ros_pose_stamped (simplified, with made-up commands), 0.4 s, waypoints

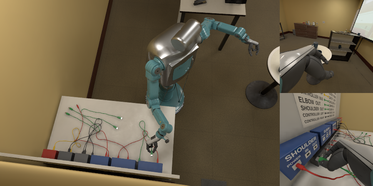R 467 -599 173, 54 -42 -73, -62 -78 -1, 2, tips 18 35 124, 16 59 124, 7 45 63. L 391 559 232, 69 -32 -64, -42 -91 0, 17, tips 15 -25 124, 15 -69 125, 6 -43 74. Base. Camera 610 -732 1781, -32 20 -92, 62 79 -4
right_pose: {position: {x: 0.4672, y: -0.5995, z: 0.1732}, orientation: {x: 0.879, y: -0.307, z: 0.347, w: 0.117}}
right_gripper: {position: 0.0023}
right_thumb: {thumb_x: 0.0175, thumb_y: 0.0346, thumb_z: 0.1237}
right_index: {index_x: 0.0158, index_y: 0.0589, index_z: 0.1244}
right_middle: {middle_x: 0.0068, middle_y: 0.0450, middle_z: 0.0627}
left_pose: {position: {x: 0.3910, y: 0.5589, z: 0.2315}, orientation: {x: 0.886, y: -0.195, z: 0.411, w: 0.092}}
left_gripper: {position: 0.0167}
left_thumb: {thumb_x: 0.0149, thumb_y: -0.0247, thumb_z: 0.1244}
left_index: {index_x: 0.0152, index_y: -0.0694, index_z: 0.1254}
left_middle: {middle_x: 0.0063, middle_y: -0.0434, middle_z: 0.0737}
base: {forward: 0.0000, left: 0.0000, turn_left: 0.000}

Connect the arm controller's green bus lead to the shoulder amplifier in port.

right_pose: {position: {x: 0.4905, y: -0.6222, z: 0.1751}, orientation: {x: 0.860, y: -0.357, z: 0.337, w: 0.140}}
right_gripper: {position: 0.0000}
right_thumb: {thumb_x: 0.0205, thumb_y: 0.0658, thumb_z: 0.1088}
right_index: {index_x: 0.0218, index_y: 0.0289, index_z: 0.1084}
right_middle: {middle_x: 0.0068, middle_y: 0.0450, middle_z: 0.0628}
left_pose: {position: {x: 0.3907, y: 0.5587, z: 0.2317}, orientation: {x: 0.885, y: -0.195, z: 0.413, w: 0.094}}
left_gripper: {position: 0.0177}
left_thumb: {thumb_x: 0.0144, thumb_y: -0.0248, thumb_z: 0.1247}
left_index: {index_x: 0.0151, index_y: -0.0690, index_z: 0.1254}
left_middle: {middle_x: 0.0059, middle_y: -0.0445, middle_z: 0.0730}
base: {forward: 0.0005, left: -0.0005, turn_left: 0.000}
